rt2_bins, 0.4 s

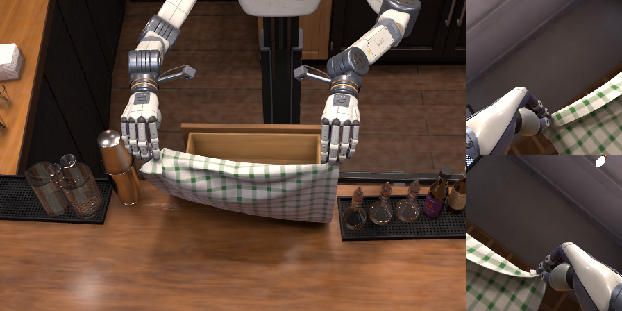R 878 -256 1464, 70 8 -71, 71 8 70, 0, tips 13 48 122, 24 51 126, 4 51 125, -13 47 122, -28 49 109. L 876 118 1458, 70 -11 -71, -70 11 -71, 0, tips 15 -42 124, 21 -49 125, 4 -51 126, -13 -46 121, -27 -49 109. Base. Camera 1639 40 2453, -61 -10 -79, -7 100 -7

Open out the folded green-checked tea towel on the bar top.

0 152 129 155 130 110 126 255 128 128 128 128 128 128 128 128 128 128 128 128 128 128 128 152 128 154 125 111 130 254 128 128 128 128 128 128 128 128 128 128 128 128 128 128 128 128 128 128
